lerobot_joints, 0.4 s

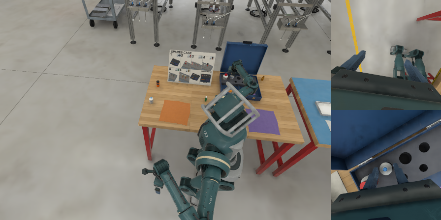R joints 97 128 -97 65 72 -66 36, -12 -848 73, -3 -42 -91, -100 9 0, 42. L joints 14 102 8 130 113 -99 41, 289 352 216, 0 0 -100, 0 -100 0, 110. Torso joints 329. Base. Camera 166 657 1272, 20 -59 -79, -95 -32 0
{"right_j1.pos": 97.2, "right_j2.pos": 128.2, "right_j3.pos": -97.3, "right_j4.pos": 65.1, "right_j5.pos": 72.3, "right_j6.pos": -65.7, "right_j7.pos": 35.9, "right_grip.pos": 39, "left_j1.pos": 13.5, "left_j2.pos": 101.5, "left_j3.pos": 7.6, "left_j4.pos": 130.0, "left_j5.pos": 112.6, "left_j6.pos": -98.6, "left_j7.pos": 41.2, "left_grip.pos": 100, "t1.pos": 329.4, "forward.pos": 0.0, "left.pos": 0.0, "turn_left.pos": 0.0}

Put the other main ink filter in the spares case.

{"right_j1.pos": 91.0, "right_j2.pos": 133.4, "right_j3.pos": -87.3, "right_j4.pos": 78.3, "right_j5.pos": 73.1, "right_j6.pos": -73.3, "right_j7.pos": 39.6, "right_grip.pos": 43, "left_j1.pos": 13.5, "left_j2.pos": 101.6, "left_j3.pos": 7.7, "left_j4.pos": 130.0, "left_j5.pos": 112.6, "left_j6.pos": -98.6, "left_j7.pos": 41.1, "left_grip.pos": 100, "t1.pos": 329.3, "forward.pos": 0.0, "left.pos": 0.1, "turn_left.pos": 0.0}
